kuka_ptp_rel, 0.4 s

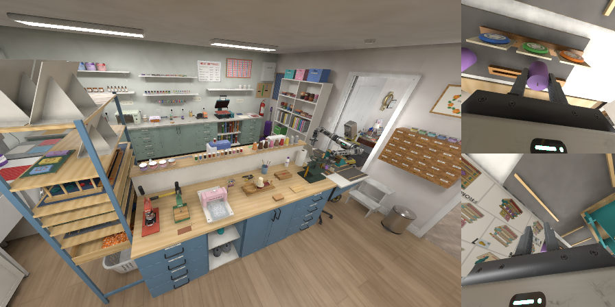R joints 117 27 -108 69 -60 80 -32, 557 -127 174, 13 23 -96, -94 34 -4, 24. L joints 105 24 -123 38 -63 78 19, 637 310 70, 14 2 -99, -17 99 0, 38. Torso joints 355. Base. Camera 2382 1673 1199, -23 -84 -49, -97 24 5

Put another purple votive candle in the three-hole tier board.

R: PTP_REL {A1 0.05, A2 0.09, A3 0.00, A4 0.16, A5 -0.02, A6 -0.04, A7 0.06}
L: PTP_REL {A1 1.23, A2 0.02, A3 0.15, A4 -0.84, A5 0.06, A6 1.69, A7 0.23}
L: GRIP(0.0)
